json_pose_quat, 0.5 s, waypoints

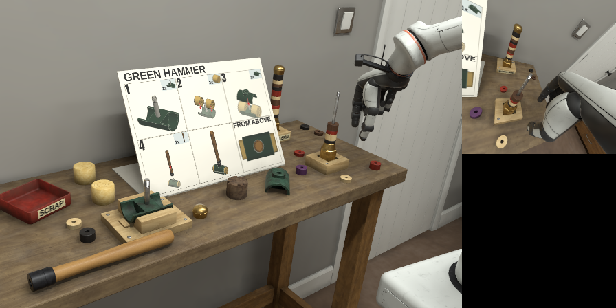R 547 -43 126, 7 5 -100, 90 -43 4, 38, tips 21 26 176, 22 108 178, 9 62 105, -14 57 93, -30 55 85. Base. Camera -366 848 561, 80 -44 -41, -45 -89 7
{"arm": {"position": [0.547, -0.043, 0.126], "rotation": [0.003, -0.845, -0.533, -0.044], "gripper": 0.038, "thumb": [0.021, 0.026, 0.176], "index": [0.022, 0.108, 0.178], "middle": [0.009, 0.062, 0.105], "ring": [-0.014, 0.057, 0.093], "little": [-0.030, 0.055, 0.085]}, "base": [0.000, 0.000, 0.000]}

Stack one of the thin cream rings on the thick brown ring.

{"arm": {"position": [0.509, -0.016, 0.104], "rotation": [-0.017, -0.936, -0.352, -0.011], "gripper": 0.048, "thumb": [0.021, 0.018, 0.176], "index": [0.021, 0.115, 0.178], "little": [-0.030, 0.055, 0.084]}}
